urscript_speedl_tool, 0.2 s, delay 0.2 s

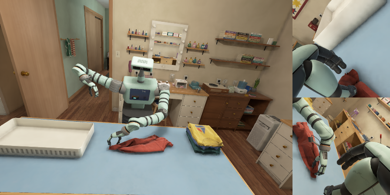R -324 403 850, 20 97 -14, 80 -25 -55, 44, tips 12 11 104, 18 68 106, 3 68 105. L -146 677 695, -17 98 -5, 94 18 29, 35, tips 12 -16 104, 18 -64 105, 3 -64 105. Base. Camera 1514, 5 41 91, 99 -11 0

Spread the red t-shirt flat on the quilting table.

speedl(in_tool([0.000, 0.000, 0.000, 0.00, 0.00, 0.00]), a=5) # right
rq_move(115) # right
set_thumb([0.000, 0.000, 0.000]) # right
set_index([0.000, 0.000, 0.000]) # right
set_middle([0.000, 0.000, 0.000]) # right
speedl(in_tool([0.000, -0.001, -0.010, 0.00, 0.00, 0.00]), a=5) # left
rq_move(124) # left
set_thumb([0.000, 0.000, 0.000]) # left
set_index([0.000, 0.000, 0.000]) # left
set_middle([0.000, 0.000, 0.000]) # left
set_base([0.000, 0.000, 0.00])
